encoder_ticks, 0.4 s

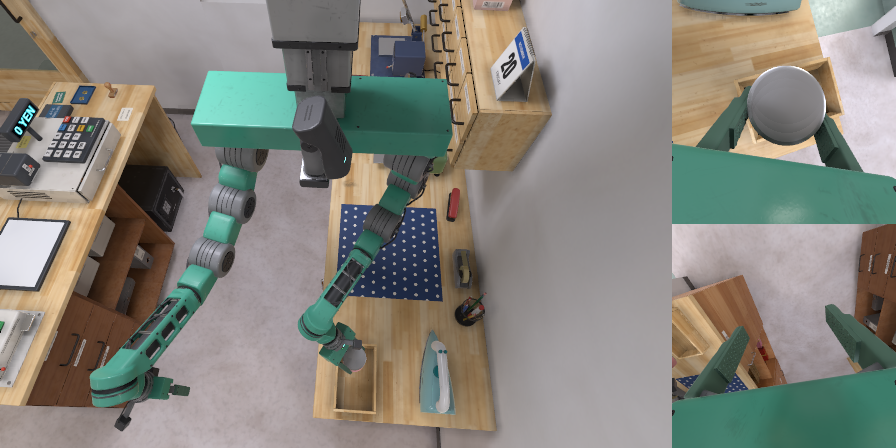R joints 14 51 10 54 113 156 99, 621 -395 331, 0 0 -100, 0 -100 0, 104. L joints -30 -14 66 44 105 118 48, 491 116 166, 27 50 -82, 88 -48 0, 70. Torso joints 467. Base. Camera 649 80 1392, -46 -4 -88, -6 100 -1
2211,2630,2167,2664,3332,3825,3169,104,1712,1887,2798,2553,3247,3387,2590,70,467,0,0,2048

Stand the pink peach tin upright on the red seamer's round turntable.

2211,2629,2166,2666,3333,3824,3170,104,1707,1864,2812,2570,3247,3386,2576,60,467,0,0,2048
